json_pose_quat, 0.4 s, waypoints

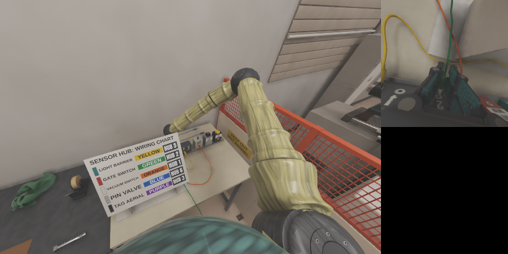R 660 -133 926, -21 15 -97, 2 99 15, 14. Base. Camera 127 -36 1679, 69 -32 -65, -42 -91 0
{"arm": {"position": [0.660, -0.133, 0.926], "rotation": [0.104, -0.002, -0.992, -0.074], "gripper": 0.014}, "base": [0.000, 0.000, 0.000]}

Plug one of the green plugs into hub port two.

{"arm": {"position": [0.671, -0.133, 0.927], "rotation": [0.103, -0.002, -0.992, -0.074], "gripper": 0.000}}
